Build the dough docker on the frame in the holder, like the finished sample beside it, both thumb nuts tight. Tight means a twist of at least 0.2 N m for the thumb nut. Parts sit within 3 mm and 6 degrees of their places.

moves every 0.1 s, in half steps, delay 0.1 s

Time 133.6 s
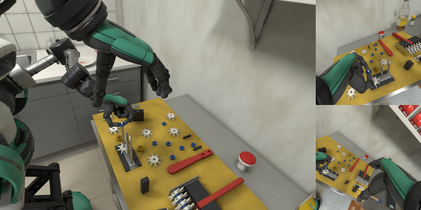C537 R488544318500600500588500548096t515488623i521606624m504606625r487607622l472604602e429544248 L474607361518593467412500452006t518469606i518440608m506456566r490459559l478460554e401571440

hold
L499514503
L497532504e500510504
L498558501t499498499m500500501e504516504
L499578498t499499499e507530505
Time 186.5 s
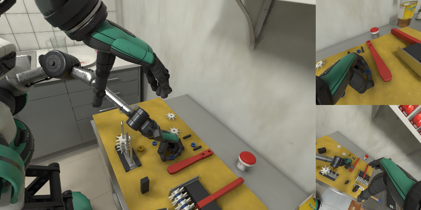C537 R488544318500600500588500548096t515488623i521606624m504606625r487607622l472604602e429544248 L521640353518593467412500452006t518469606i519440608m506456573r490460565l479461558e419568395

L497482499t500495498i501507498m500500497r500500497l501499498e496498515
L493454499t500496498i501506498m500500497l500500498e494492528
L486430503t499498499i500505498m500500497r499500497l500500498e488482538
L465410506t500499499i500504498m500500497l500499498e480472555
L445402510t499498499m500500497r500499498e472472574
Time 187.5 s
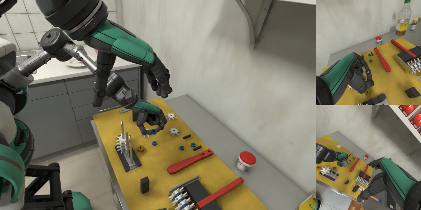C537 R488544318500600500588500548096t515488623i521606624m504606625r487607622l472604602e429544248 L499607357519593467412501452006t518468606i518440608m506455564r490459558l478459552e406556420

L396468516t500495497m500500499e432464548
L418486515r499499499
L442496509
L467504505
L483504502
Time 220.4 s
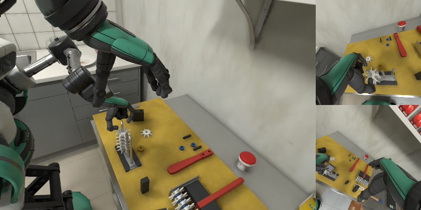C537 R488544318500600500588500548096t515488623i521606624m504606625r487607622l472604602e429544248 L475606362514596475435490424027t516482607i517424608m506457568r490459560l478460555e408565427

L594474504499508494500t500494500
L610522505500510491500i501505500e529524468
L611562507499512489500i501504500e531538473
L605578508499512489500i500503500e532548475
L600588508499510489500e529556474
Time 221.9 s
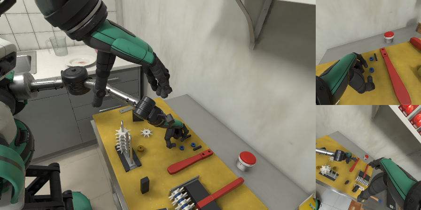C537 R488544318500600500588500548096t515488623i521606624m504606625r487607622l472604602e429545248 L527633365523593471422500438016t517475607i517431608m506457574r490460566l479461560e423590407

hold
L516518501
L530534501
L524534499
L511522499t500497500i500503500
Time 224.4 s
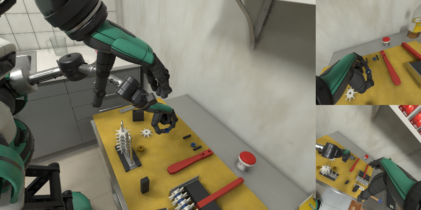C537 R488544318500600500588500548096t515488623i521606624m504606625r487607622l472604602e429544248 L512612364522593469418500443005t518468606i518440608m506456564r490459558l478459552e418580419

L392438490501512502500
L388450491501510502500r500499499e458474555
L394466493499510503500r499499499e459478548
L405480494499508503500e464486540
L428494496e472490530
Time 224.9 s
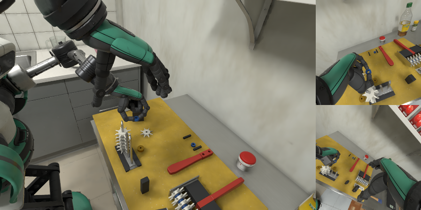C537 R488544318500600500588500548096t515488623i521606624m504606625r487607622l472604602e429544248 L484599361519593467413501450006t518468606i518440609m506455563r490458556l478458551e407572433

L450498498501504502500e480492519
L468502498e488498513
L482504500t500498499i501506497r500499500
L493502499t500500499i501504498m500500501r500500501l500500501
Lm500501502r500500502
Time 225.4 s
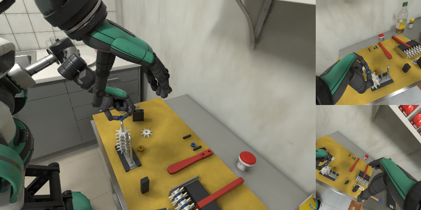C537 R488544318500600500588500548096t515488623i521606624m504606625r487607622l472604602e429544248 L474599361518593468412501452006t518468606i518440609m506455563r490457556l478458551e402571438

Lt500499499m500501503r500501502l501501502
Lr500501502
hold
L501500502
L501502502
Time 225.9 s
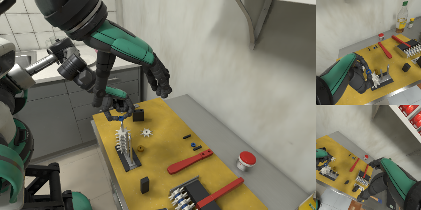C537 R488544318500600500588500548096t515488623i521606624m504606625r487607622l472604602e429544248 L474599361518593468412500452006t518469606i518440608m506456566r490458559l479459553e402571438

L501506502
L500510500
L500510500
L500510500
L500512500
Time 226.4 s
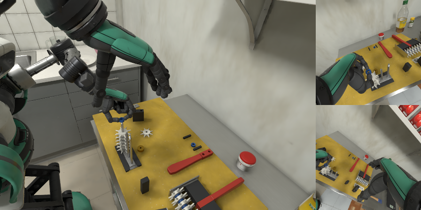C537 R488544318500600500588500548096t515488623i521606624m504606625r487607622l472604602e429544248 L475601361518593468412500452006t518468606i518440608m506456566r490458559l479459553e402572439

L498512501
L498510501
L501510502
L500512500
L500512500
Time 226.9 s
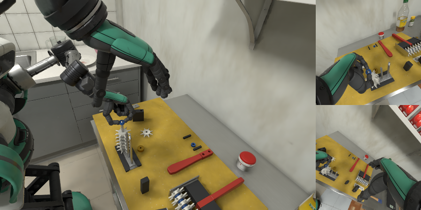C537 R488544318500600500588500548096t515488623i521606624m504606625r487607622l472604602e429544248 L475605361518593468412500452006t518468606i518440608m506456566r490458559l479459553e403573439

L500512500
L500510500
hold
hold
hold
L498514501
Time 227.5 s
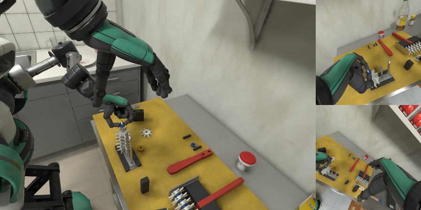C537 R488544318500600500588500548096t515488623i521606624m504606625r487607622l472604602e429544248 L475607361518593468412500452006t518468606i518440608m506456566r490458559l479459553e403575439

L498528501
L498530501
L501522502
L501514502
L500510500
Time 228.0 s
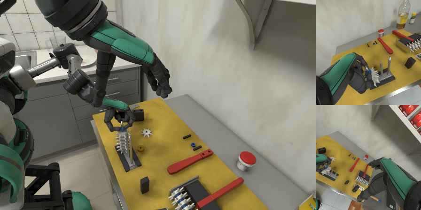C537 R488544318500600500588500548096t515488623i521606624m504606625r487607622l472604602e429544248 L475612362518593467412500452006t518468606i518440608m506456566r490458559l479459553e403577440

hold
hold
hold
Lt499499500i500502499
Lt500499500i500501500
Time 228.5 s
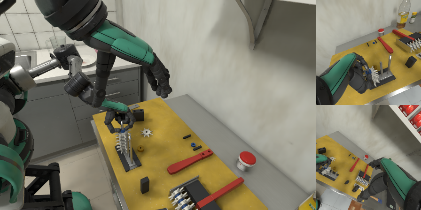C537 R488544318500600500588500548096t515488623i521606624m504606625r487607622l472604602e429544248 L475614362518593468412500452006t518469606i518440608m506456566r490458559l479459553e403578440

L500500500t500501500i500499500
L500498500t500502500i500498500
L500488500t500503500i500498500
L497478504500502500500t500500499i500501500e491484504
L494482528500512500500t499505500i499494499m500500502r500500502l500500502
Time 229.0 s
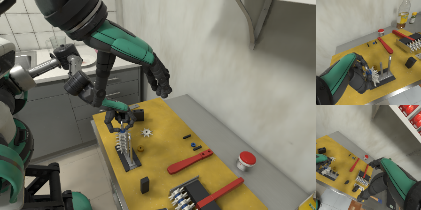C537 R488544318500600500588500548096t515488623i521606624m504606625r487607622l472604602e429544248 L475612362518593467412500452009t518471607i518438609m506456566r490458559l479459553e403578440

L494494555500526500500t499510500i499489499m500501505r500502503l500500503
L507512568498546501500t498512502i498486499m500500506r500502503l500500503
L523528567498564501500t498508500m500500505r500501503
L538536557500574500500m500500503l500500502
L546540546500576500500t500501499r500500502
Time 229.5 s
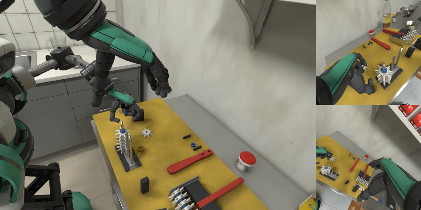C537 R488544318500600500588500548096t515488623i521606624m504606625r487607622l472604602e429544248 L476614375504593463401499488028t515483607i516424608m506456573r490460563l478460557e393584451

L549542536499578498500m500500501r500500502
L549544531499578498500r500500502
L548544529499572498500l501501501
L545542527499564498500
L537538520499550498500
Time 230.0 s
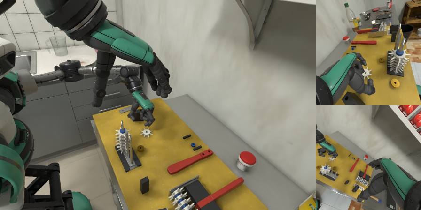C537 R488544318500600500588500548096t515488623i521606624m504606625r487607622l472604602e429544248 L488626385479593468415499553029t516484607i516423607m506456574r490460566l478460559e400598446

L528532515502536499500l500501501
L518522509502520499500
L508512503502510499500
L503506501
hold
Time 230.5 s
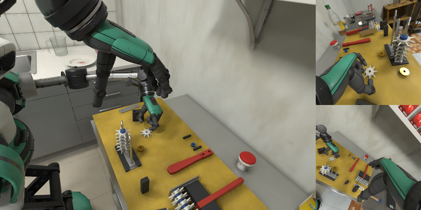C537 R488544318500600500588500548096t515488623i521606624m504606625r487607622l472604602e429544248 L493632387473593474430500572029t516484607i516423607m506456574r490460566l478461560e410601434

hold
hold
L504520489
L505538479
L504536482e502514495
L501522493t500498500i500503500e499504503
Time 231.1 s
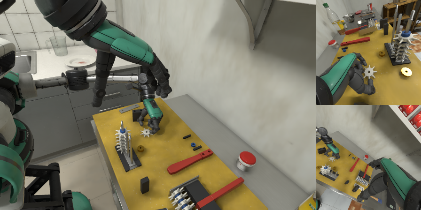C537 R488544318500600500588500548096t515488623i521606624m504606625r487607622l472604602e429544248 L494636385473593474430499572029t516484607i516423607m506456574r490460566l478461560e411603433

L500514500t501495500i501505500
L499508503i501505500
L500504500t501496500i501505500
Lt500497500i500505500
Li500505500
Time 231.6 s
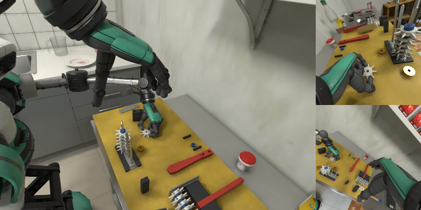C537 R488544318500600500588500548096t515488623i521606624m504606625r487607622l472604602e429544248 L494640385473593474430499572022t517479606i517429607m506456574r490460566l478461560e411604433

Lt499499500i500505500
Lt499500499i500502499
Lt500496499i501504498m500500497r500499498l501499498
Lt500493498i501506497r500500497
L502502499t500494499m500500497r500500497l501500497
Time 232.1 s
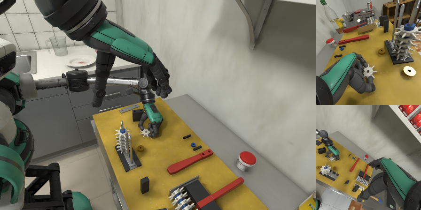C537 R488544318500600500588500548096t515488623i521606624m504606625r487607622l472604602e429545248 L494640385473593474430499572018t517478606i517433607m506456572r490460565l479461558e411604433

Lt500493498i501508498m500500497r500500497l501500497
L502500499m500500497r500500497
L502494499t499493498i501509498m500500497r500500497l500500498
L499484498m500500497r500500497l500500498
L496460497500496500500t500494498m500500497l500500498
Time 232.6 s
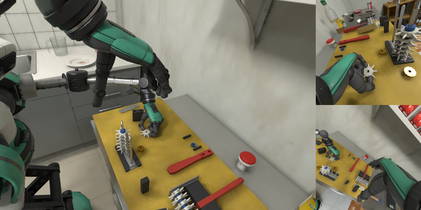C537 R488544318500600500588500548096t515488623i521606624m504606625r487607622l472604602e429545248 L495639384473593474430499572015t517475606i517435607m506456568r490460560l479460555e411604433

L491434496502488499500t501496499i501505499m500500497r500499498l500499498
L481416489504476500500t500497499i500504499m500499498
L472408485506464499500i501504498r500498499l500499499e466450544
L462404479507452501500t500496498i501505498l500499499e459436548
L453402470508444503500i501506497m500500499r500499499
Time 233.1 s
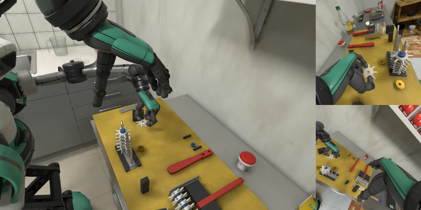C537 R488544318500600500588500548096t515488623i521606624m504606625r487607622l472604602e429544248 L491620382479594473417498556015t517475607i517434608m506455564r490459558l478459552e407596439

L445408458509442504500t500495497i501507497r499499499
L444414447510442506500t500494497i502508497
L445436440508448507500t500493496i502509496r500499499
L452456437507458505500r500499499
L470478446504472504500
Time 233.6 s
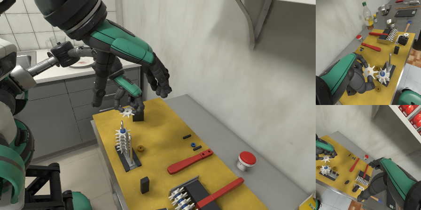C537 R488544318500600500588500548096t515488623i521606624m504606625r487607622l472604602e429545249 L477599369489596473401492509014t518474607i518434608m506455563r490457556l478459551e399576444

L486496460502484504500i501509496e509472478
L496504475501492502500
L499502485t499496498i500507497m500499499
Lt499498498i500505498
Lm500500501r500500501
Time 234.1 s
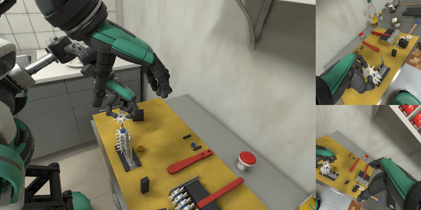C537 R488544318500600500588500548096t515488623i521606624m504606625r487607622l472604602e429544248 L474598361491596473401490497015t518474607i517434608m506455563r490457556l478459551e401569439

L500500500i501505498m500501502l501500501
hold
L500500500
hold
L500500500500498500500
L498504501
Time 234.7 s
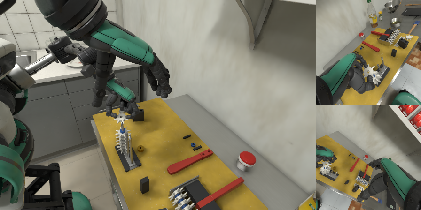C537 R488544318500600500588500548096t515488623i521606624m504606625r487607622l472604602e429544248 L474598361491596473401490498015t518474607i517434608m506456564r490457557l479459552e401569439

L498508501
L498510501
L500510500
L500512500
L500512500
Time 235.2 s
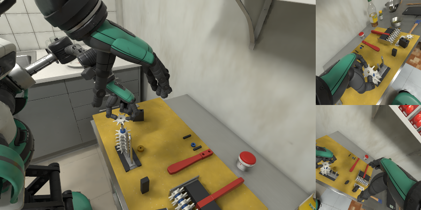C537 R488544318500600500588500548096t515488623i521606624m504606625r487607622l472604602e429544248 L474601361491596473401490497015t518474607i517434608m506456564r490457557l479459552e401570439

L501510502
L500510500
L500510500
L500510500
L498512501
